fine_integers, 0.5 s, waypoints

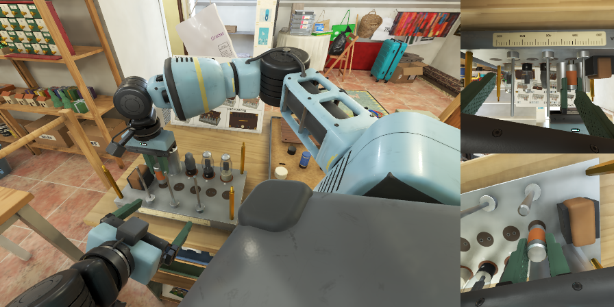R 541 -266 939, 0 0 -100, 92 39 0, 24. L 411 -170 954, 33 -83 -45, 94 26 20, 110. Base. Head -55 40. Camera 166 -70 1313, 44 -63 -64, -82 -57 0
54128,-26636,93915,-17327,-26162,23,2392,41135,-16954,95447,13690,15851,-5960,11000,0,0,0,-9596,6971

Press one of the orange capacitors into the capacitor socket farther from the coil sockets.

54119,-26659,93292,-17328,-26166,21,1807,41131,-16955,95449,13691,15850,-5960,11000,15,0,1,-9584,6970
